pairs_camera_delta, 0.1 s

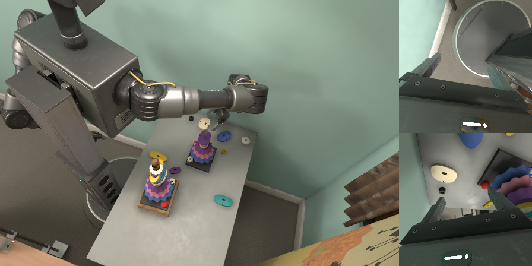R 62 -67 1351, -48 54 69, 20 84 -51, 99. L -589 87 1525, 26 41 87, -13 91 -39, 110. Base. Camera 1967, 9 -53 -84

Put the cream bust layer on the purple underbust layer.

R: position x=-8 y=-7 z=+22 rotation rx=-1.8 ry=+2.1 rz=+20.4 grip=+4 | L: position x=+0 y=+0 z=+0 | base forward=+0 left=+0 turn_left=+0.0
